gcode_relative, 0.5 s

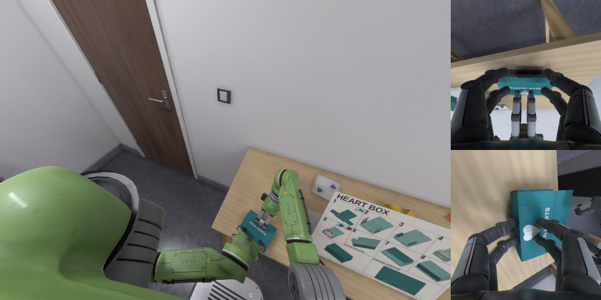R 386 -30 46, -36 9 -93, -90 24 37, 33, tips 18 -24 146, 18 25 146, -18 25 146, -18 -25 147. L 282 1 64, 48 -13 -87, 26 96 0, 56, tips 19 36 146, 18 -36 147, -18 -36 146, -18 36 146. Base. Head 24 47. Camera 104 34 776, 62 28 -73, 41 -91 0

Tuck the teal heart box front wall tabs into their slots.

T1 G91 G1 X-0.9 Y0.9 Z0.7 A0.0 B0.0 C0.0 S32.0
T1 M100 (index) 0.0 -0.6 0.8
T1 M100 (middle) 0.0 -0.4 1.0
T2 G91 G1 X6.5 Y-1.7 Z-23.7 A1.1 B4.0 C0.6 S56.3
